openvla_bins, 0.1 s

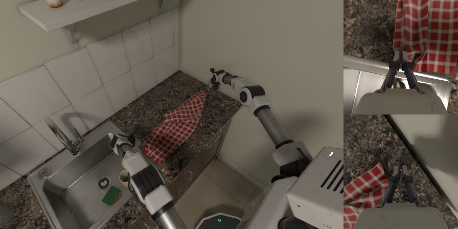R 288 -198 1323, -7 21 98, 98 -17 10, 5. L -171 162 1024, 35 14 93, 83 41 -38, 3. Camera 1835, -3 -64 -76

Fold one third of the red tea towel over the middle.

126 126 121 127 124 124 37 128 128 128 128 128 128 0
